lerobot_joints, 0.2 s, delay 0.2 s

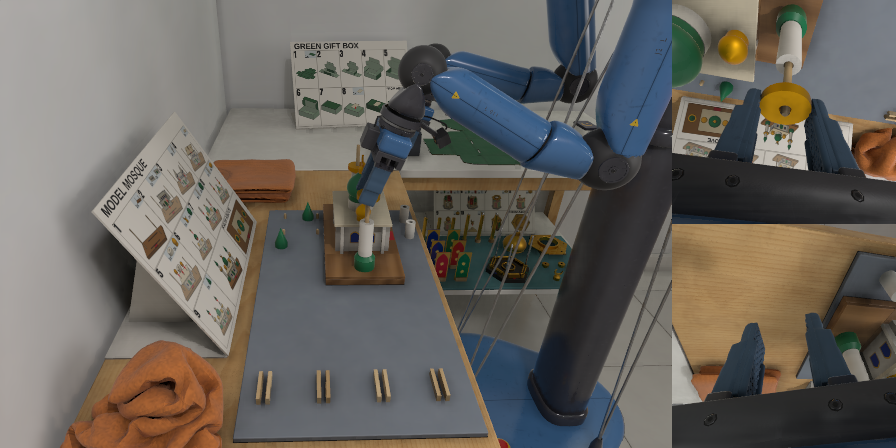R joints 9 -25 127 10 -85 -29, 348 -222 127, 32 12 -94, -34 94 0, 38. L joints -14 -3 121 -5 -99 12, 463 138 190, 34 0 -94, 0 100 0, 40. Torso joints 785. Base. Camera 556 904 574, -4 -86 -51, -100 4 2
{"right_j1.pos": 9.4, "right_j2.pos": -25.0, "right_j3.pos": 127.4, "right_j4.pos": 9.8, "right_j5.pos": -84.8, "right_j6.pos": -28.8, "right_grip.pos": 41, "left_j1.pos": -14.2, "left_j2.pos": -2.9, "left_j3.pos": 120.8, "left_j4.pos": -4.7, "left_j5.pos": -98.6, "left_j6.pos": 12.4, "left_grip.pos": 43, "t1.pos": 785.3, "forward.pos": 0.0, "left.pos": 0.0, "turn_left.pos": 0.0}

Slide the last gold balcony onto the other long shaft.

{"right_j1.pos": 9.4, "right_j2.pos": -25.0, "right_j3.pos": 127.4, "right_j4.pos": 9.8, "right_j5.pos": -84.8, "right_j6.pos": -28.9, "right_grip.pos": 41, "left_j1.pos": -14.4, "left_j2.pos": -5.1, "left_j3.pos": 115.7, "left_j4.pos": -4.9, "left_j5.pos": -91.2, "left_j6.pos": 13.2, "left_grip.pos": 1, "t1.pos": 785.3, "forward.pos": -0.1, "left.pos": -0.1, "turn_left.pos": 0.0}
